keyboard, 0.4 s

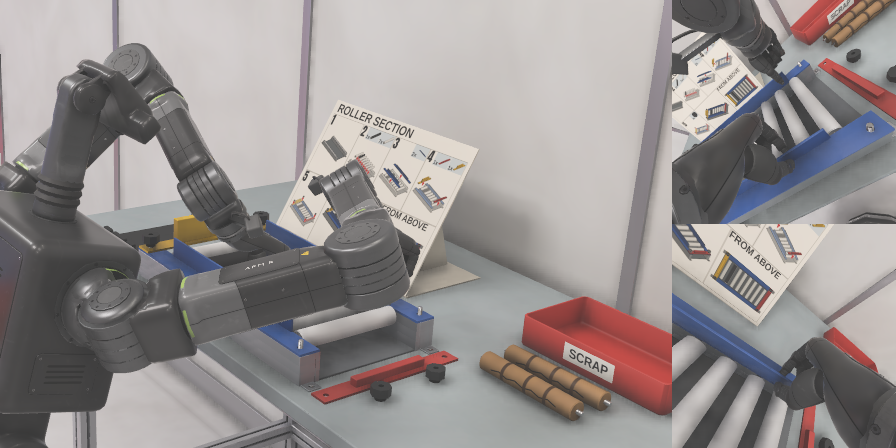R 122 699 1663, 0 100 0, 79 0 61, 0, tips 15 37 123, 16 58 124, 7 45 63, -10 43 56, -22 42 51. L -71 698 1585, 0 100 0, -80 0 -61, 1, tips 15 -35 125, 16 -57 126, 6 -45 63, -10 -43 56, -22 -42 51. Base. Camera 1598, 2 33 94, 100 -6 0

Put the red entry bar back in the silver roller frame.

R> z8 thumb 0 -4 1 index 0 3 1 middle 0 -1 9 ring 0 -2 7 little 1 -2 5 L> z8 thumb 0 2 0 index 0 -3 -1 middle 0 2 5 ring 0 2 9 little 1 1 6
